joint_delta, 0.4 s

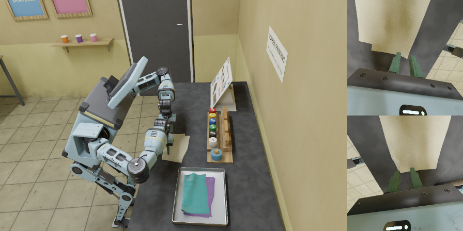R joints 118 34 -80 118 89 -99 -7, 436 -119 54, 0 -1 -100, 100 1 0, 28. L joints 138 30 -103 118 -81 79 -4, 428 96 52, 0 0 -100, -100 -1 0, 24. Torso joints 308. Base. Camera 718 -1202 1112, -15 80 -58, 99 13 -9

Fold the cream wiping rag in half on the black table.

R492488495422478508432487 L483481491441491494461490 T499 B500500500
